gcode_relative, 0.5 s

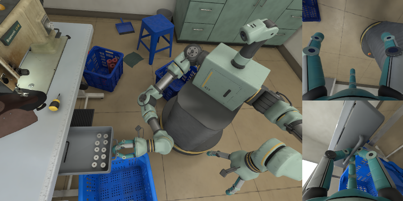R 662 -181 15, 75 -66 -4, -3 3 -100, 0, tips 0 -8 145, 5 1 144, -5 1 145. L 420 222 130, 0 0 -100, 0 -100 0, 142, tips 0 82 147, 71 -41 147, -71 -41 147. Camera 718 2 734, -44 -29 -85, -67 74 10

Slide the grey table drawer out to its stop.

T1 G91 G1 X-3.6 Y3.8 Z-0.3 A0.0 B0.0 C0.0 S20.2
T1 M100 (thumb) 0.0 -1.7 1.4
T1 M100 (index) 2.0 0.9 2.0
T1 M100 (middle) -1.5 1.0 2.0
T2 G91 G1 X-0.3 Y0.1 Z0.1
